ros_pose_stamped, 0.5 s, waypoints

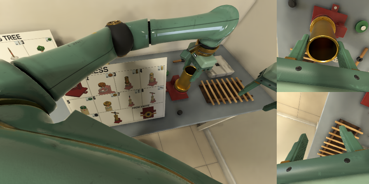R 444 -260 222, 0 0 -100, 37 93 0, 69. L 513 -44 176, 0 0 -100, 79 61 0, 58. Base. Camera 130 28 550, 46 21 -86, 42 -91 0
right_pose: {position: {x: 0.4438, y: -0.2602, z: 0.2220}, orientation: {x: -0.189, y: -0.982, z: 0.002, w: 0.001}}
right_gripper: {position: 0.0685}
left_pose: {position: {x: 0.5130, y: -0.0444, z: 0.1763}, orientation: {x: -0.439, y: -0.899, z: 0.000, w: 0.001}}
left_gripper: {position: 0.0575}
base: {forward: 0.0000, left: 0.0000, turn_left: 0.000}

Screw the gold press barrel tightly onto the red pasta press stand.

right_pose: {position: {x: 0.4440, y: -0.2600, z: 0.2217}, orientation: {x: -0.189, y: -0.982, z: 0.002, w: 0.001}}
left_pose: {position: {x: 0.5123, y: -0.0455, z: 0.1755}, orientation: {x: -0.835, y: -0.550, z: -0.001, w: 0.001}}
left_gripper: {position: 0.0476}
base: {forward: 0.0002, left: -0.0002, turn_left: 0.000}
